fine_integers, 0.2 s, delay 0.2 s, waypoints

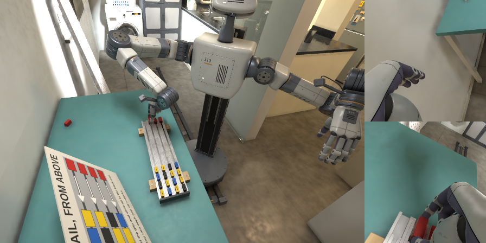R 387 -229 53, 17 -19 -97, -73 -68 0, 17, tips 15 24 124, 15 67 125, 6 45 62, -10 43 56, -22 42 51. L 407 463 240, 0 0 -100, -100 0 0, 96, tips 15 12 123, 21 -106 124, 4 -106 125, -13 -107 122, -28 -104 102. Base. Camera 978 188 663, -70 -28 -66, -43 90 7
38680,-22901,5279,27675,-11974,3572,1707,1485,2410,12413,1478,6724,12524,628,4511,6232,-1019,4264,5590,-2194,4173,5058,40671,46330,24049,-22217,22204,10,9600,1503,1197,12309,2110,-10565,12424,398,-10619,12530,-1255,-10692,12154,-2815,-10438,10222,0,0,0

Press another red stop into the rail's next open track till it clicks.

38603,-22745,4132,27677,-11970,3571,127,1620,4475,11908,1812,4798,11894,629,4514,6226,-1030,4286,5565,-2155,4174,5056,40645,46336,24021,-22216,22205,12,9600,1500,1195,12309,2112,-10564,12424,398,-10617,12530,-1257,-10692,12153,-2816,-10437,10222,-33,-39,-5
